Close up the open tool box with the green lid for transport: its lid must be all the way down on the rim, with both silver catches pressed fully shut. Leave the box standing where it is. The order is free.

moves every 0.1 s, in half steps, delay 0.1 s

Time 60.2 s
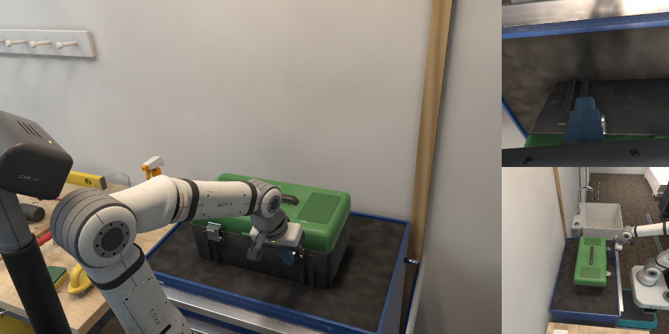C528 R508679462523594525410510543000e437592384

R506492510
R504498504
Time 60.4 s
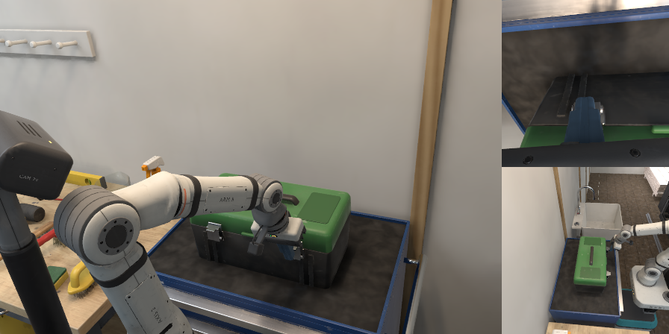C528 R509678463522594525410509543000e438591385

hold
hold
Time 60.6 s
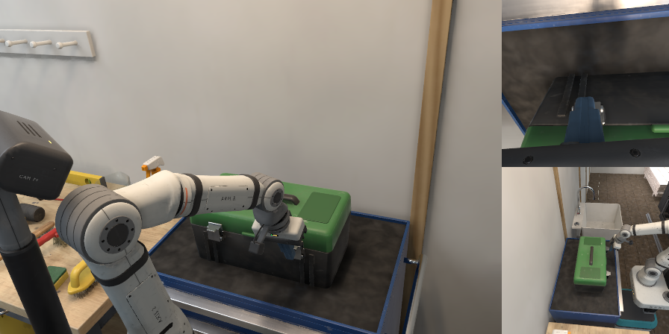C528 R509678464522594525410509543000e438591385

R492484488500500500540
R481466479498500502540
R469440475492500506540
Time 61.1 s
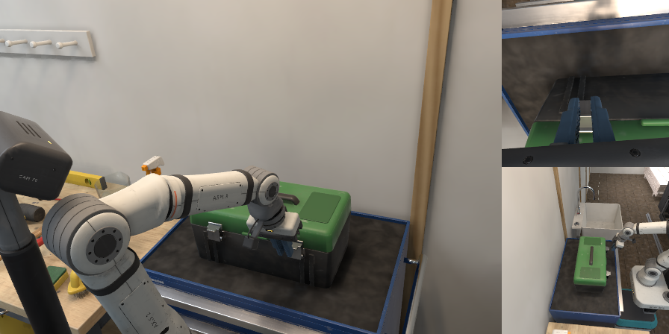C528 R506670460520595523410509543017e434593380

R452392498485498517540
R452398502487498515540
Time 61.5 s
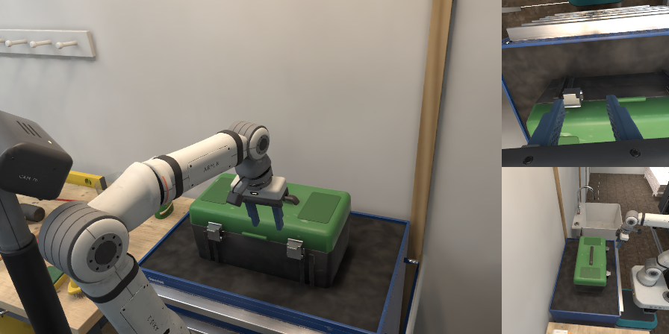C528 R495646459509599513409503541057e436593378

R492484502496500504540
R498498502500500500539
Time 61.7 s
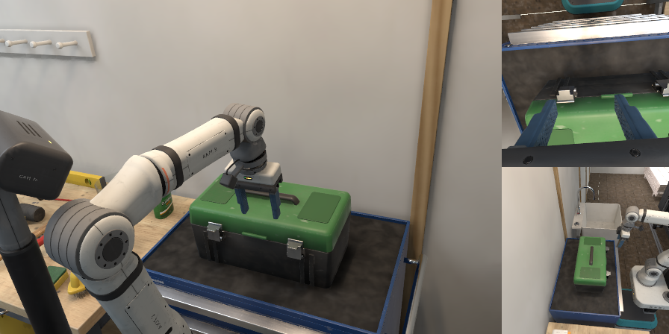C528 R493642460507599511409502541075e437593379

hold
R500500500
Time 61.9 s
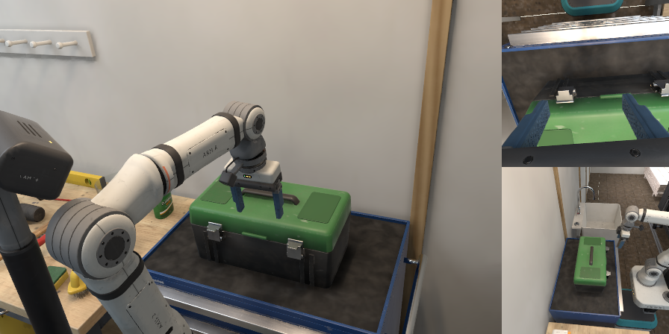C528 R493642460507599511409502541093e437593378

hold
hold
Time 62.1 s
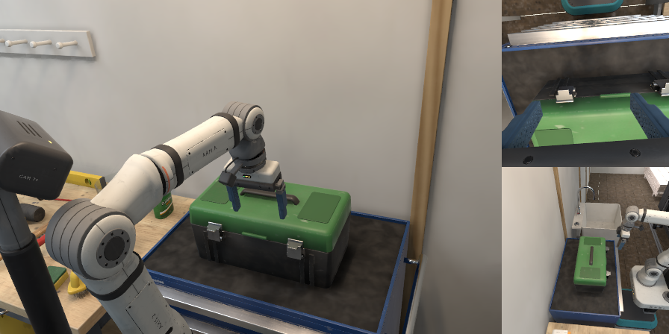C528 R493642460507599511409502541107e437593378

hold
hold
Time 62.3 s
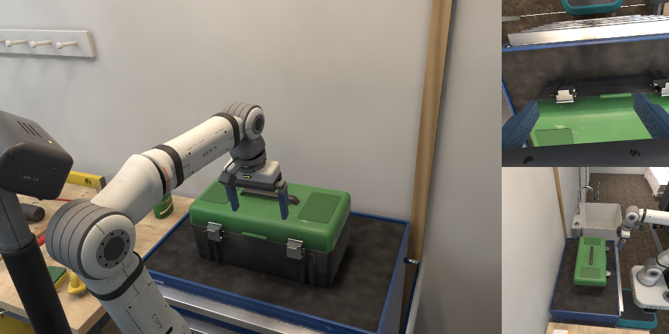C528 R493642460507599511409502541110e437593378

hold
hold
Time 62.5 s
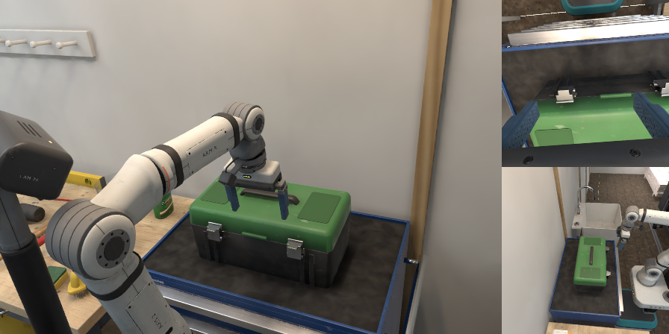C528 R493642460507599511409502541110e437593378

hold
hold
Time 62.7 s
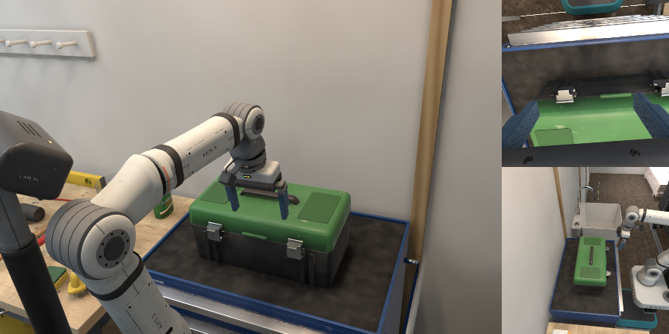C528 R493642460507599511409502541110e437593378

hold
hold
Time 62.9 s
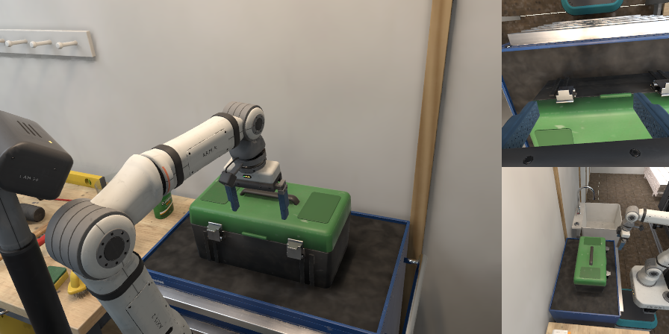C528 R493642460507599511409502541110e437593378

done
